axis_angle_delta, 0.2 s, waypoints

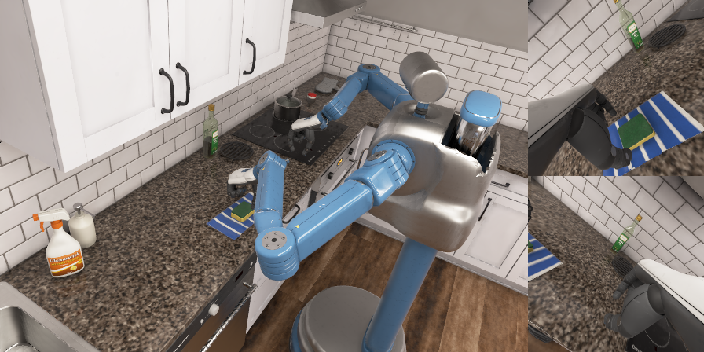R 532 -122 1087, 0 1 -100, 100 6 0, 21, tips 21 36 176, 22 96 178, 9 62 105, -14 57 94, -30 55 85. L 579 281 1011, 1 0 -100, -100 9 -1, 56, tips 21 -13 176, 21 -120 178, 9 -62 105, -14 -57 94, -30 -55 85. Camera -61 1424 2037, 36 -74 -56, -86 -50 11

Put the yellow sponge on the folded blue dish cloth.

right position: 0.0 0.0 0.0; rotation: -0.75 -0.64 -0.17 0.1; gripper: 2.1; thumb: 0.0 0.0 0.0; index: 0.0 -0.1 0.0; middle: 0.0 0.0 0.0; ring: 0.0 0.0 0.0; little: 0.0 0.0 0.0
left position: -1.1 3.8 3.1; rotation: 0.01 0.07 -1.00 1.4; gripper: 5.6; thumb: 0.0 0.0 0.0; index: 0.0 0.0 0.0; middle: 0.0 0.0 0.0; ring: 0.0 0.0 0.0; little: 0.0 0.0 0.0
